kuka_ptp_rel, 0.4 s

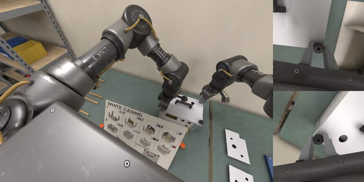R joints 88 4 -112 44 -73 14 77, 657 -158 156, 0 0 -100, -82 57 0, 24. L joints 103 0 -129 99 -50 7 -83, 480 52 155, 0 0 -100, -100 0 0, 24. Torso joints 886. Base. Camera 116 38 726, 54 31 -78, 49 -87 0

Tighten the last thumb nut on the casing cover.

R: PTP_REL {A1 0.34, A2 -0.11, A3 -1.40, A4 0.56, A5 0.85, A6 1.00, A7 6.87}
R: GRIP(13.3)
L: PTP_REL {A1 -0.39, A2 0.48, A3 0.77, A4 0.01, A5 -0.92, A6 -0.25, A7 -6.14}
L: GRIP(14.0)
